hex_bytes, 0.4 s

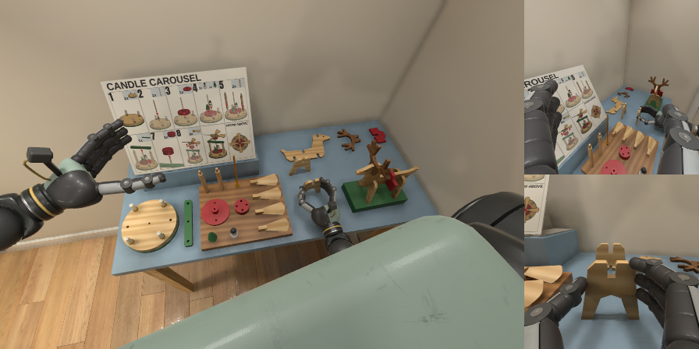R 180 708 418, -25 0 97, 96 -10 25, 58, tips 0 -39 144, 23 30 146, 0 36 146, -23 38 146. L -246 364 288, 73 7 68, 68 5 -73, 126, tips 0 76 145, 23 -74 147, 0 -74 147, -23 -74 147. Base. Camera 777, 0 83 55, 100 0 0

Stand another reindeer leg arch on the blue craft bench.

8008008008008008007718006538588008F681A80093382A800940829800800800800800800000800800800800800800800800800800800800800800800
